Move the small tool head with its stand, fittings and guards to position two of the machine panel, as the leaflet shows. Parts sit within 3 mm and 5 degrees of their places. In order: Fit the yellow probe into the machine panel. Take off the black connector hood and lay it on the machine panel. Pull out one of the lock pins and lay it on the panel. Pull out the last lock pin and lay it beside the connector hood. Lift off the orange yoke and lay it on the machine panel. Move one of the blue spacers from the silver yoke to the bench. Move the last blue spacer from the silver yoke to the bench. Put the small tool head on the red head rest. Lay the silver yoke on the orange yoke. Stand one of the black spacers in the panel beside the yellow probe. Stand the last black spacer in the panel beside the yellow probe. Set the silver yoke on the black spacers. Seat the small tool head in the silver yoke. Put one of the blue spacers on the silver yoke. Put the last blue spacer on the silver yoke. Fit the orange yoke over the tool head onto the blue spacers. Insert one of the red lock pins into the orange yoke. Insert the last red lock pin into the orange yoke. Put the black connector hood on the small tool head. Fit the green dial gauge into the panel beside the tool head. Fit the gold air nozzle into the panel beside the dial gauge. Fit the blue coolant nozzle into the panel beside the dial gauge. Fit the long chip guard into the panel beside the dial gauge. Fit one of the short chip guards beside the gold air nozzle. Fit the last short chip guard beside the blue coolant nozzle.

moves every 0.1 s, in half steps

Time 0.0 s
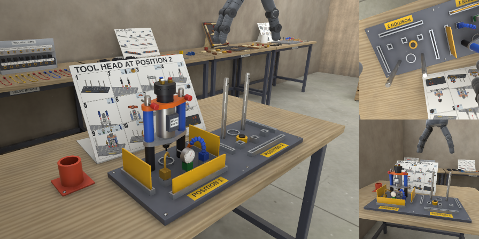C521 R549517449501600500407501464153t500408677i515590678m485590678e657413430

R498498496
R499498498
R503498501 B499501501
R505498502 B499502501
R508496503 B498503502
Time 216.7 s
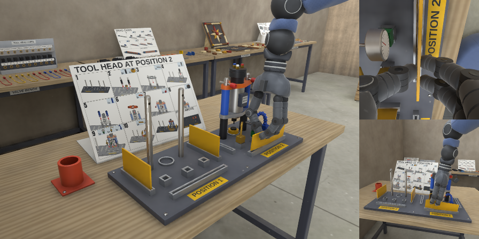C521 R563586440490598485564495423000t500488676i515509678m485510677e669455427

R499510498503500497500
R496514495505500496500
R493514494505500496500
R495508494503500497500
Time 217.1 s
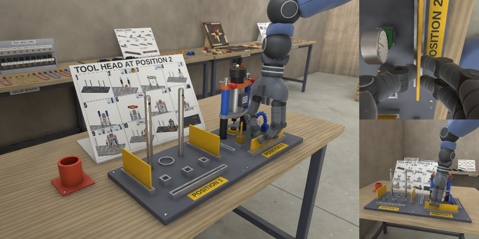C521 R563589440492599487564496423000t500488676i515509678m485510677e666456428

hold
hold
R501498497t500507497i500493497m500496499
R501496497t500502499i500498499m500498500
Rt500499500i500501500m500501500
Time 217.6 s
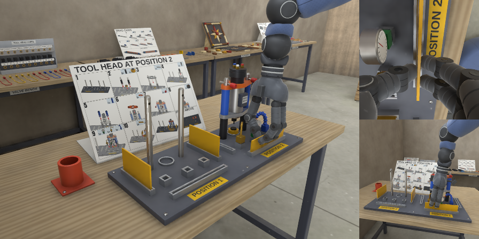C521 R563589440493599488564495423001t500487677i515509678m485511678e665456429

R499492498t500498500i500502500m500502500
R499474498t500497500i500503500m500503500
R496452495t500496500i500504500m500504500e500476496
R487436486502506499500t500494500i500508500m500506500
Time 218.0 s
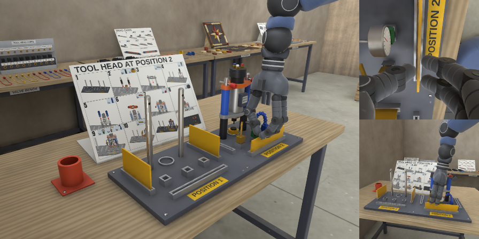C521 R562583440493599488564496423008t500483677i515513678m485514678e666454428

R471432474502516499500
R445430455502528499500m500504500
R420428439504540500500e459472505
R401438431504552500500i500501500e434474510
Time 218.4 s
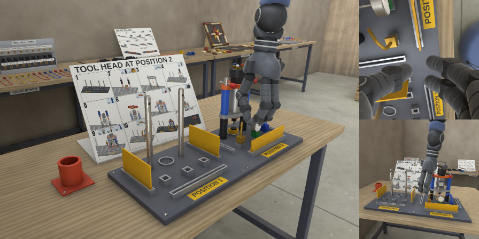C521 R549569430490599494544498410017t500479677i515519678m485519678e661447428

R390450431503558503500e422484513
R384464432504562505500e410490514
R382474433503568507500e398496513
R377486432503572507500e385504512
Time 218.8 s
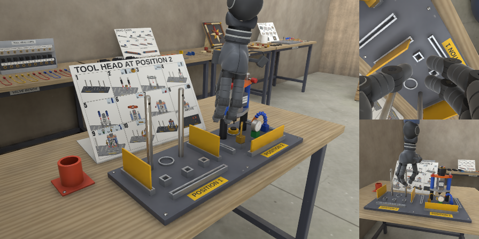C521 R525562417486599502498502400018t500479677i515519678m485519678e642443431

R379494436502570510500e381510508
R375502436501568513500e376514503
R375506438502566514500e374516498
R376516439502562514500e367526492
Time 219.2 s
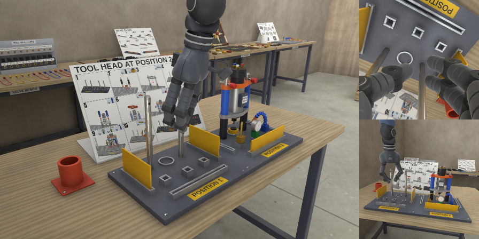C521 R499564405482598512452502413018t500479677i515519678m485519678e614445431

R380524442500556515500e371534486
R394538449499546513500e385540484
R417546461500534511500
R450554476501522506500
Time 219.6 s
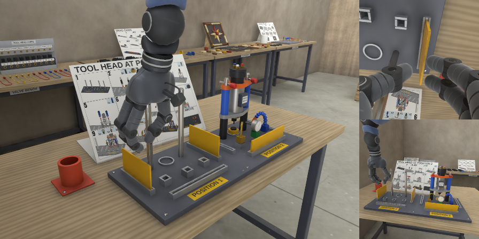C521 R478572396479596518427497431018t500479677i515519678m485519678e588451428

R478558490500512504500
R497556497
R502548499
R501526497501500502500
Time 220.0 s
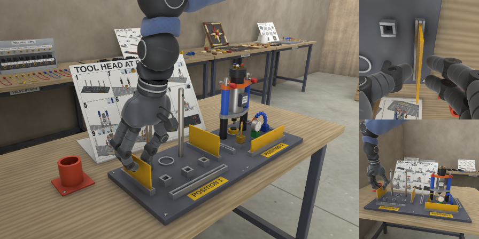C521 R477583395478596518425496434018t500479677i515519678m485519678e584461428

hold
R498498496
R499498498
hold
hold
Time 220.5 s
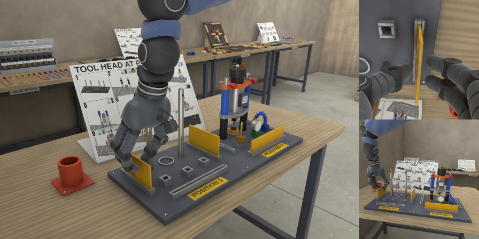C521 R477583395478596519425496434018t500479677i515519678m485519678e584462428

R501498497
R501498497
hold
R499498498
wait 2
R499500498t500505500i500495500m500495500
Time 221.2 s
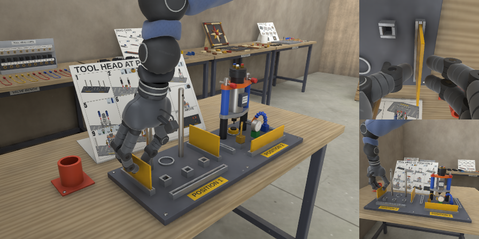C521 R477584395478596519425495434017t500479677i515519678m485519678e584462428

hold
Rt500505500i500495500
Rt500505500i500494500m500495500
Rt500505500i500494500m500495500
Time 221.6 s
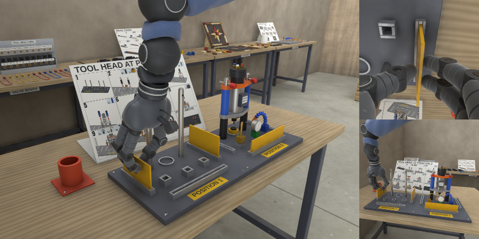C521 R477584395478596519425495434004t500486677i515512678m485513678e584462428

Rt500505500i500494500m500495500
Rt500501500i500498500m500495500
Rt500503498i500497498m500499499
Rt500506497i500495497m500497498
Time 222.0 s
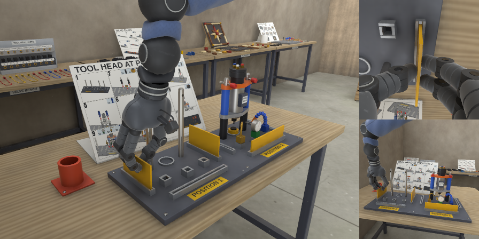C521 R477584395478596519425495434001t500487677i515510678m485511678e584462428

Rt500509496i500494497m500495497
R498498496
hold
R498498496
hold
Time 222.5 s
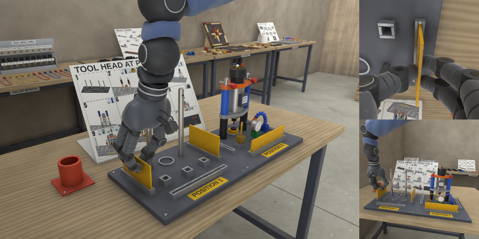C521 R477584395478596519425495434000t500488676i515510678m485511678e584462428

hold
R499480498e502484499
R500462496
R502454495
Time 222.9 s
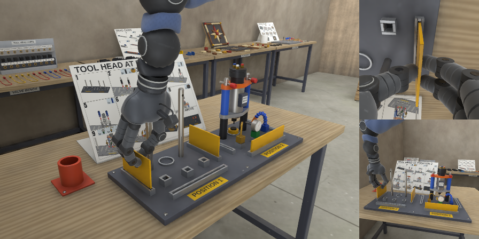C521 R477579395478596519425495434000t500488676i515510678m485511678e584459427

R509458491
R529458487
R555456480
R580446484e568460511
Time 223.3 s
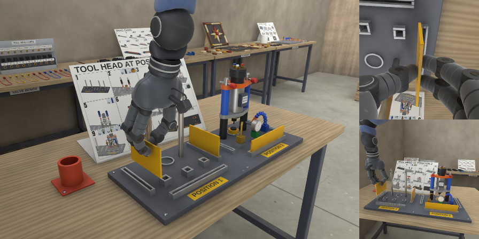C521 R485571392477596519425495434000t500488676i515510678m485511678e590453428

R597436491
R608434506
R611438522
R609444543e639470507
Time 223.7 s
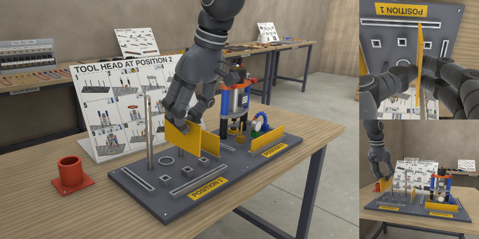C521 R507558395477595519425495434000t500488676i515510678m485511678e612445431

R606456560e646478502
R597470579498500495500e642496500
R586488593495500494500e630514496
R566510604495502494500e601526496
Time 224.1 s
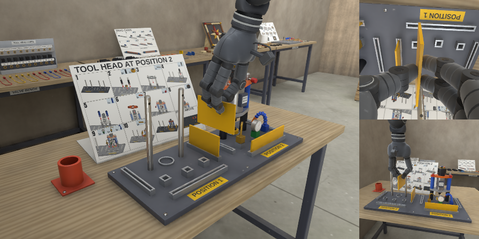C521 R527553413479596516425495434000t500488676i515510678m485511678e641443431

R553530608495502494500e578534498
R538552608e553544500
R522564602499500498500e532548503
R506574587e510548507
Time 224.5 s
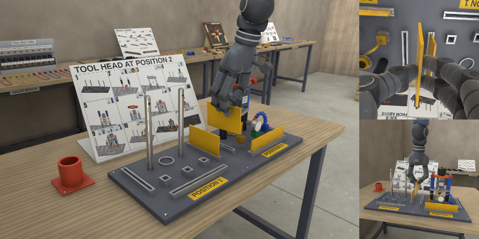C521 R534565435482598513425495434000t500488676i515510678m485511678e652450431

R496574570502500499500e495546509
R491562548
R491544528
R493522510
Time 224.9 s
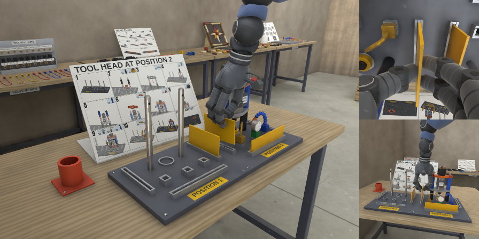C521 R533578445483598513425496434000t500488676i515510678m485511678e650458432

hold
R498496496
hold
hold
hold
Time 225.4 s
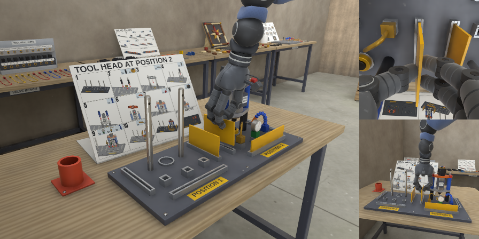C521 R533578445482597514425496434000t500488676i515510678m485511678e650459432

hold
R498496496
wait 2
R499496498
hold
R499502498
R499510498
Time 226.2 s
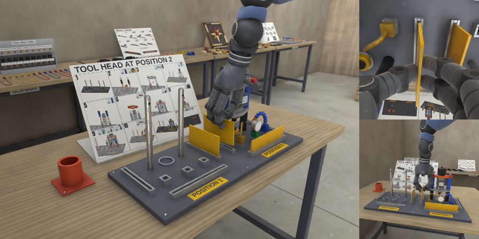C521 R532578445482597514425496434000t500488676i515510678m485511678e650459432

R497514499
R496508502
R496504502501500502500
R497506497502500504500
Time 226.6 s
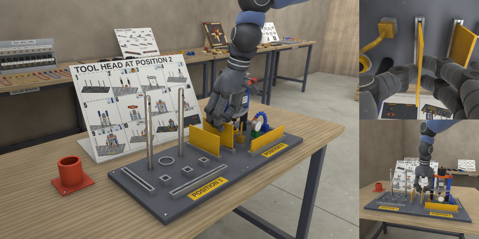C521 R532581446482597514425496434000t500488676i515510678m485511678e649461433

R501512493504500505500
R507514490508500507500
R507512492510500507500
hold
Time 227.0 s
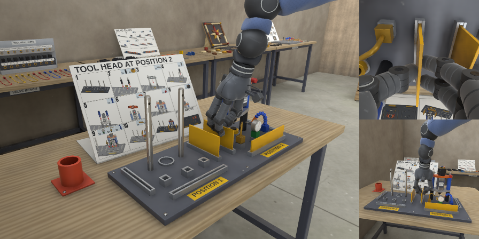C521 R533584445478596518425495434000t500488676i515510678m485511678e653464432

R498498496
hold
hold
Rt500504499i500497499m500497499
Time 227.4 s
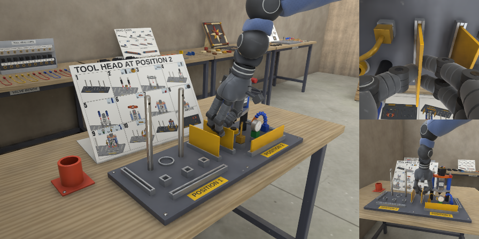C521 R533584445478596519425496434000t500488676i515510678m485511678e653464432

R499496498t500499500i500499500m500499500
Rt500498500i500502500m500502500
R498492496t500497500i500503500m500503500
R498472496t500497500i500504500m500504500
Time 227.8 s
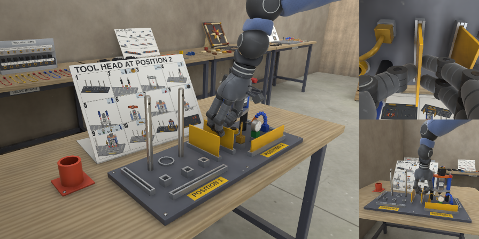C521 R533584445478596519425496434004t500486677i515512678m485512678e653464432

R500450496t500494500i500508500m500507500e509474496
R502442486501500502500t500494500e513472494
R500444471504500505500e515476493
R483454457510500507500
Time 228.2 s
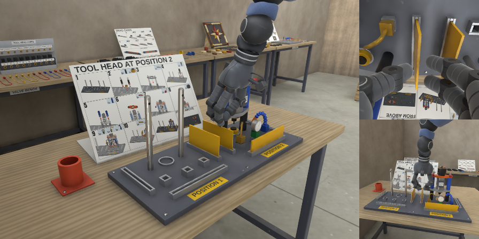C521 R533573442476595520425495434017t500480677i515519678m485519678e656458431

R462466454512500508500
R442490463512500508500
R437516478510500508500
R455540492e460528509
